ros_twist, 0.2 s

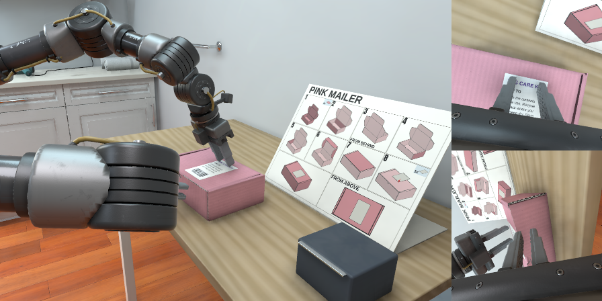R 565 -10 68, 91 24 -34, -33 -9 -94, 13. L 705 84 95, 39 10 -91, 25 -97 0, 36. Base. Camera 409 -725 425, 33 88 -34, 94 -35 0

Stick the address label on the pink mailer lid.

right_twist: {linear: {x: -0.036, y: -0.117, z: 0.063}, angular: {x: 0.02, y: 0.03, z: 0.01}}
right_gripper: {position: 0.041}
left_twist: {linear: {x: -0.091, y: -0.021, z: 0.021}, angular: {x: 0.00, y: 0.00, z: 0.00}}
left_gripper: {position: 0.036}
cmd_vel: {linear: {x: 0.000, y: 0.000}, angular: {z: 0.00}}
